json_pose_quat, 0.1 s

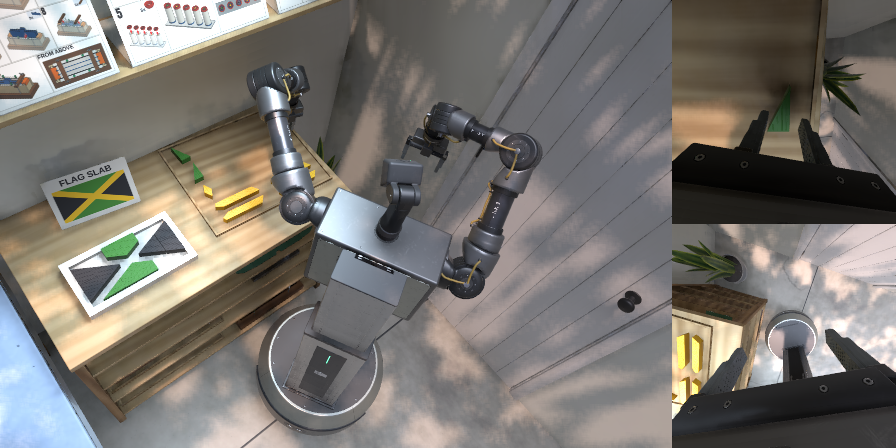R 456 -26 274, 0 0 -100, 0 -100 0, 110. L 544 492 64, 0 0 -100, 69 -72 0, 43. Base. Camera -751 62 1574, 54 5 -84, 35 -92 17
{"right": {"position": [0.456, -0.026, 0.274], "rotation": [0.000, 1.000, 0.000, 0.000], "gripper": 0.110}, "left": {"position": [0.544, 0.492, 0.064], "rotation": [0.000, 0.928, 0.374, -0.002], "gripper": 0.043}, "base": [0.000, 0.000, 0.000]}

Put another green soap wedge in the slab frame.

{"left": {"position": [0.543, 0.492, 0.052]}}
